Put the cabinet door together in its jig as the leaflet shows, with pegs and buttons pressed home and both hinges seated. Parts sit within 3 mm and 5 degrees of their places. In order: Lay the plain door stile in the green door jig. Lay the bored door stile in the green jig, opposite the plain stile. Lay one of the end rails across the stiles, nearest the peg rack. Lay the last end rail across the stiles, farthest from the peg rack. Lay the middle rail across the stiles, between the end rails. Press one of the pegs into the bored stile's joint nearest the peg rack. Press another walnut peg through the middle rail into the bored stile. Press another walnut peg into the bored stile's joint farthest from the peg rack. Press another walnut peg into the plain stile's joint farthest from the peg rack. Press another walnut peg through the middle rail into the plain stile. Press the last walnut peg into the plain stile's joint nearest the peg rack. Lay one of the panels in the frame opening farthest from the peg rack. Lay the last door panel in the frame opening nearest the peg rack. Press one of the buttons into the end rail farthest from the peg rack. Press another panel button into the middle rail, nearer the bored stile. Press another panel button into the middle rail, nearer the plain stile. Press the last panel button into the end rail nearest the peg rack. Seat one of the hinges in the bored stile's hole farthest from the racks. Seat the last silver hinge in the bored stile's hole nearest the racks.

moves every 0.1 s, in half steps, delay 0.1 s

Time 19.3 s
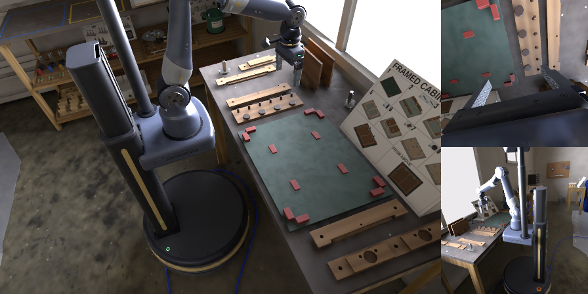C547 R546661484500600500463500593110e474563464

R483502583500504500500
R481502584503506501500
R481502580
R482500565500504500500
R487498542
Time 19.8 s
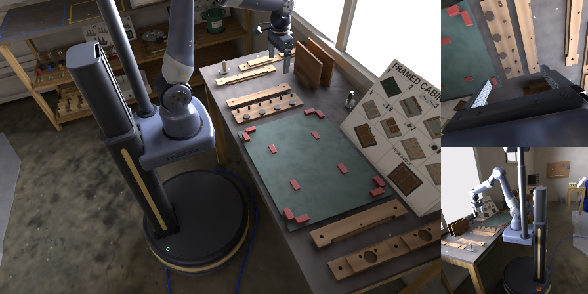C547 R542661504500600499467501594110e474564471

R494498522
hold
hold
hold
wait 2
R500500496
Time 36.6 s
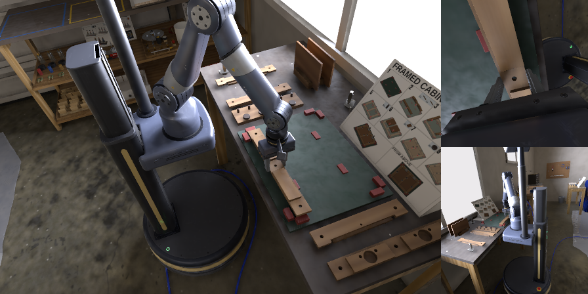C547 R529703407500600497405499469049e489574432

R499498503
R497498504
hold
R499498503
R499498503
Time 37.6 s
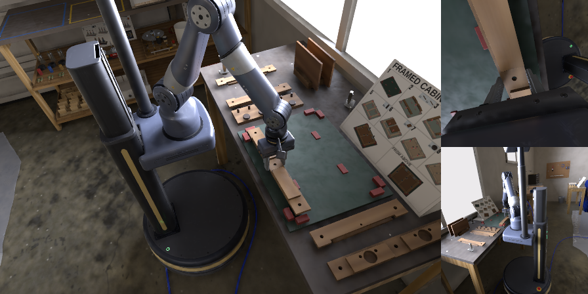C547 R529703408500600497405499469049e488573432

hold
R498498501
hold
R500498500
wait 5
R500500500
R500502500
R500502500502500499500
R498502501
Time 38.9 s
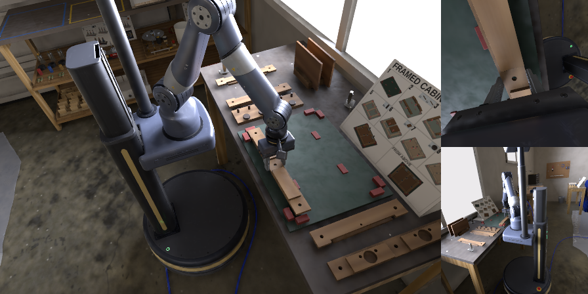C547 R529703408500600497405499469049e489574432

R498504501
R498504501503500501500
R500502500
R500500500
R498500501502500499500
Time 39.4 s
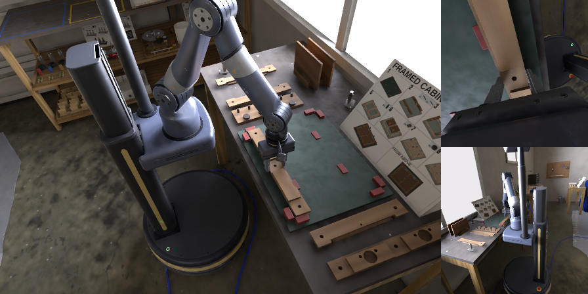C547 R529705408500600499405500469049e490575431

R498500501
hold
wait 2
R498500501
hold
R497500499
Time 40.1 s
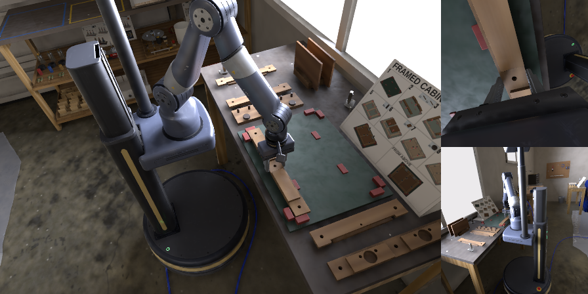C547 R529705408500600500405500469049e490575431

R496498500
R496498500
R497498499
hold
hold
hold
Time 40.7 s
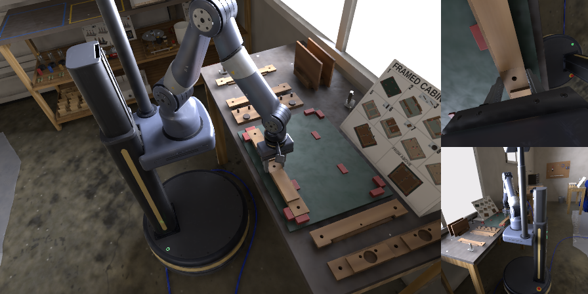C547 R528705408500600500405500469049e490575431

hold
R497496499
hold
R497498499
R497500499501500502500
R496500500
R496500500
hold
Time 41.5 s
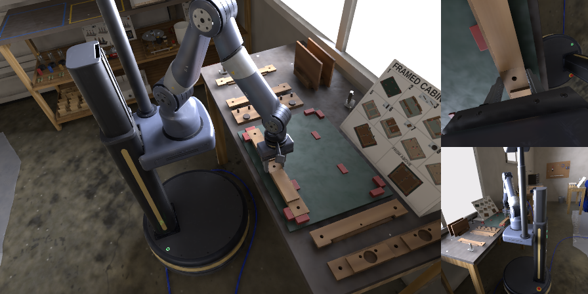C547 R528705408500600500405500469049e489575430

R498498501
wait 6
R498502501
R498504501
R500504500
R500504500
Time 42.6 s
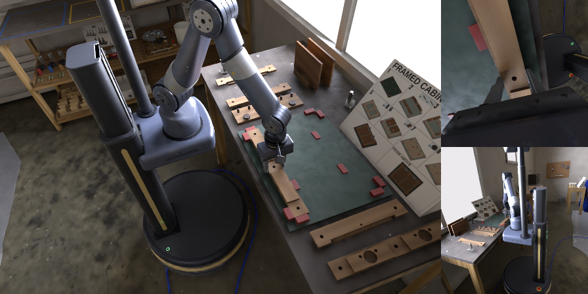C547 R528706408500600500405500469049e490575430

R500504500
R498504501
R498504501
R498504501
R500504500
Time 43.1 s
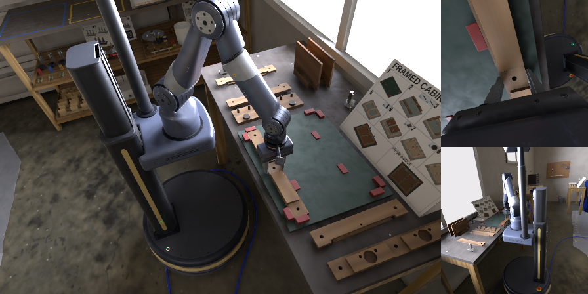C547 R528707408500600500405500469049e491576430

R498504501
hold
R500498500
hold
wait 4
R498500501500500500523
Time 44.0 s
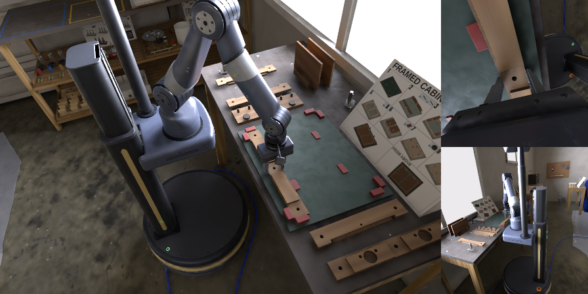C547 R528707408500600500405500469049e491576430

hold
hold
hold
hold
hold
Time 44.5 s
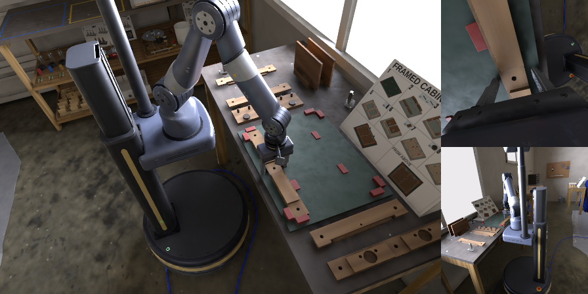C547 R528708408500600500405500469072e491576430

R500478500
R500456500
R503438498499502498500
R510430497500508500500
R511444496500518500500
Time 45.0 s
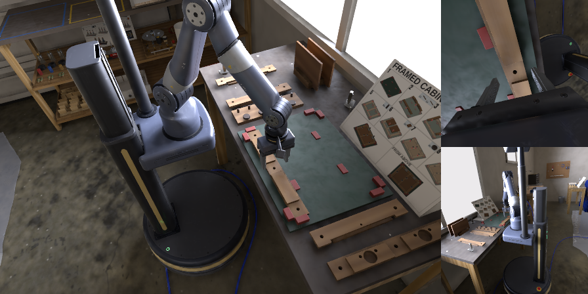C547 R530694407500600500404500473072e484570434

R512462493500528500500
R516474491500532500500
R520476491500532500500
R521478493500532500500
R521476493500532500500
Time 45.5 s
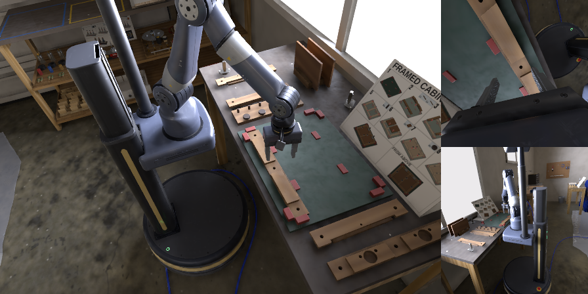C547 R534687405500600499400500500072e482569435

R520478491500532500500
R522478490502532499500
R522478490502532499500
R521478488500532500500
R521480488500532500500
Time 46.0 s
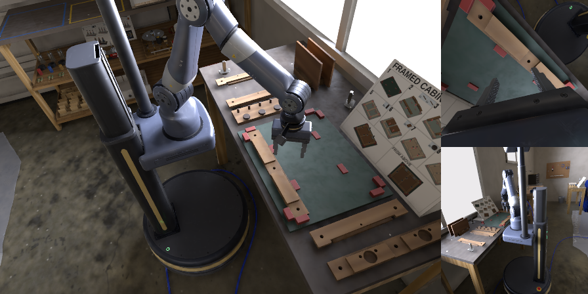C547 R541681402500600500406500533072e483570435

R523482487500532500500
R523486487500532500500
R524486486500532500500
R523486485500532500500
R524488482500532500500
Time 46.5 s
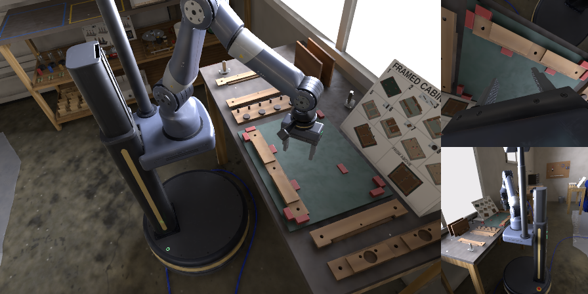C547 R547677398500600500418500557072e485571433

R524492482500532500500
R528494480499532498500
R528496480500532500500
R528494480500532500500
R529494479500534500500
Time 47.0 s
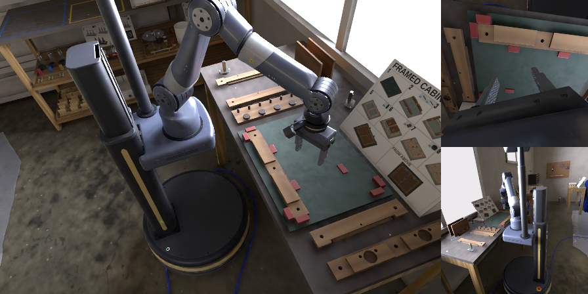C547 R554676393500600500439500580072e490575430

R528492477499532498500
R527492478500530500500
R526492481500530500500
R519496485500526500500
R512496489499518498500
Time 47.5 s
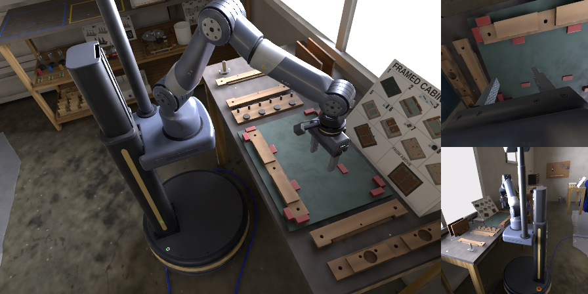C547 R561674387500600500466500594072e495580427

hold
R502498499500502500500
hold
hold
hold
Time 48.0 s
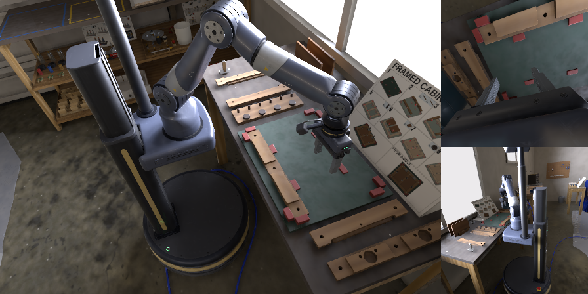C547 R562674387500600500468500595072e496581426

R498498501 B500497500
B500487500
B501474500
B501461500
B501450500
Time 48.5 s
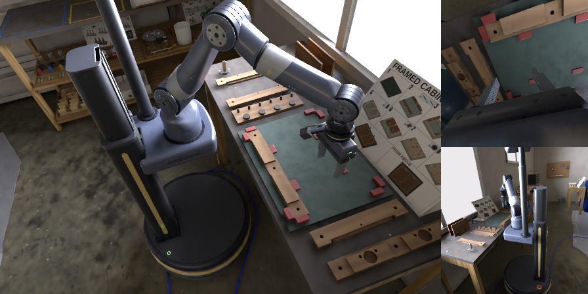C547 R566673377500600500468500595072e499580417

B501443501
B502440501
B502439500
B501444500
B501449500
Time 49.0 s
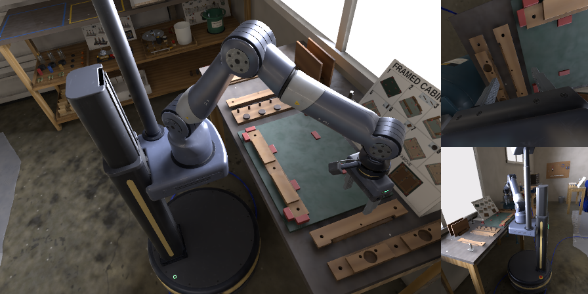C547 R577674347500600500468500595072e510581387

B501458500
B501471500
B501484500
hold
hold
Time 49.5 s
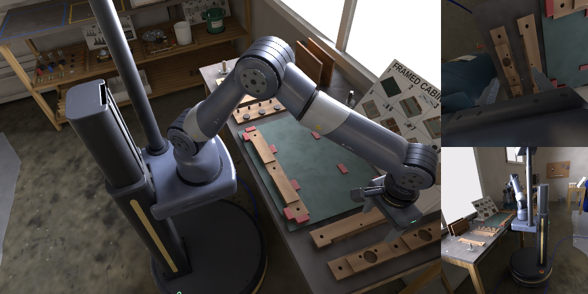C547 R581674335500600500468500595072e515580374

hold
hold
R514514501
R531530503
R549546502500502500500
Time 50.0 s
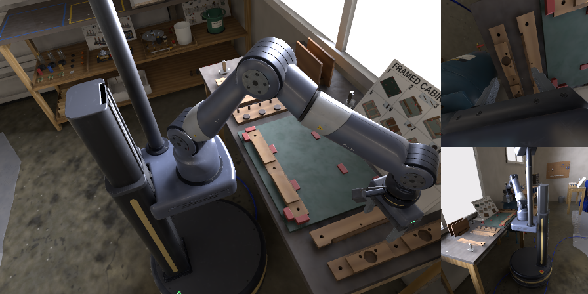C547 R586678335500600500468500595072e518583373

R560556501
R566564499
R565566498
R553572500
R538578502499502498500
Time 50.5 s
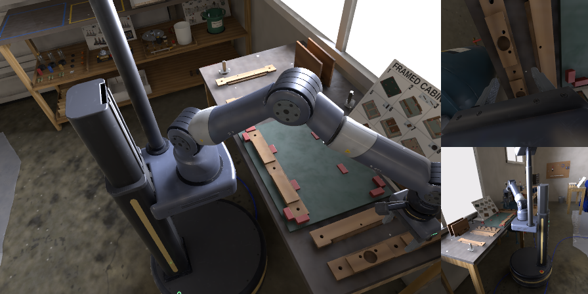C547 R601695335499600500469500595072e533601370

R521564504
R509544504
R501520502
R498506501500500500500
hold
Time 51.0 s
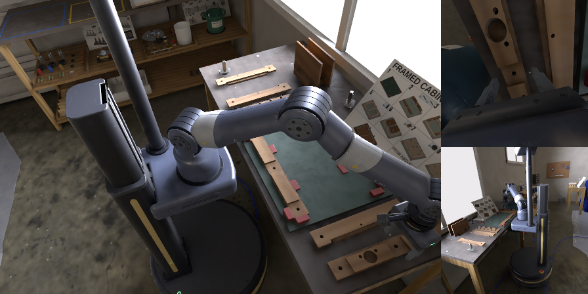C547 R604705335500600500469500595072e537608369

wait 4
R498496501
hold
hold
hold
R497502499
R497506499
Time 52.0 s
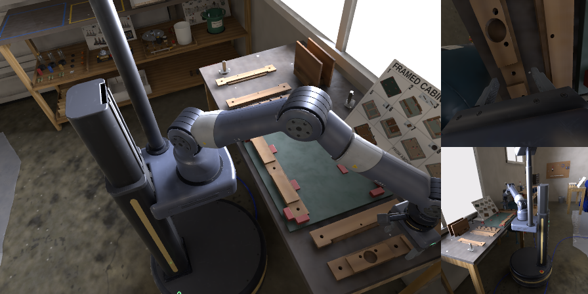C547 R604705335500600500469500595072e537608369

R497510499
R497512499
R496512497
R497512499
R497510499
